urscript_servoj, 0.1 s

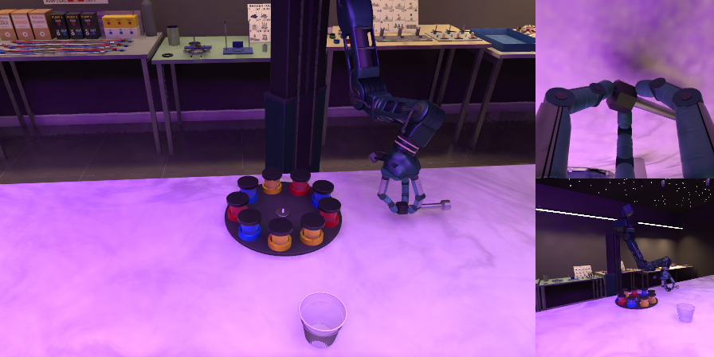R joints 24 23 82 -32 -102 -80, 488 -224 49, 25 3 -97, 60 78 18, 30, tips 0 -23 153, 20 12 152, -21 12 152. Torso joints 814. Base. Camera 855 -1058 671, -62 57 -54, 68 73 0
servoj([0.4193, 0.4067, 1.4359, -0.5581, -1.7827, -1.3940])
rq_move(203)
set_thumb([0.000, -0.023, 0.153])
set_index([0.020, 0.012, 0.152])
set_middle([-0.021, 0.012, 0.152])
set_torso([0.814])
set_base([0.000, 0.000, 0.0000])

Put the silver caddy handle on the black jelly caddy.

servoj([0.3772, 0.2800, 1.6853, -0.6546, -1.7182, -1.3604])
rq_move(229)
set_thumb([0.000, -0.007, 0.146])
set_index([0.002, 0.002, 0.143])
set_middle([-0.005, 0.003, 0.144])
set_base([0.000, 0.000, -0.0003])
